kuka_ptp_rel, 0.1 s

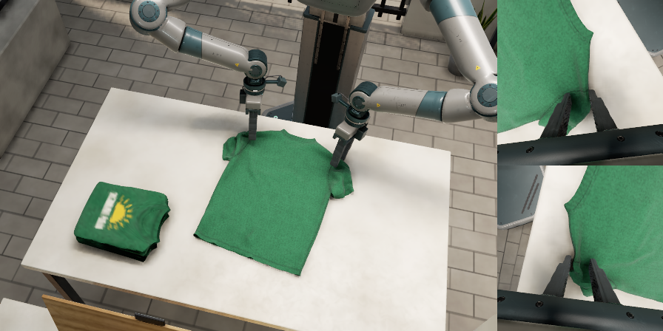R joints 76 32 -121 128 40 -70 3, 440 -118 30, 24 7 -97, 92 31 25, 36. L joints 76 42 -121 130 39 -66 -5, 438 177 30, 23 -8 -97, -92 31 -24, 36. Torso joints 810. Base. Camera 1409 251 1405, -51 -20 -84, -37 93 0

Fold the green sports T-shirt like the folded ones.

R: PTP_REL {A1 0.40, A2 0.08, A3 0.18, A4 0.32, A5 0.69, A6 -0.02, A7 -0.11}
L: PTP_REL {A1 0.49, A2 0.09, A3 0.10, A4 0.26, A5 0.82, A6 -0.07, A7 -0.23}
